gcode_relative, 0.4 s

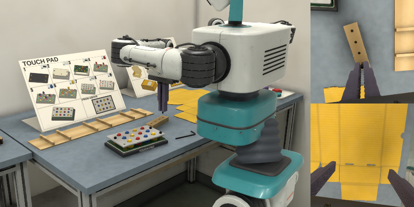R 332 -347 950, 0 0 -100, -97 23 0, 126. L 424 -97 880, 1 0 -100, 100 -4 1, 8. Base. Camera -446 1027 1354, 60 -74 -30, -78 -63 0

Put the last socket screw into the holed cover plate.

T2 G91 G1 X-1.8 Y9.1 Z19.0 A0.0 B0.4 C15.4 S4.9
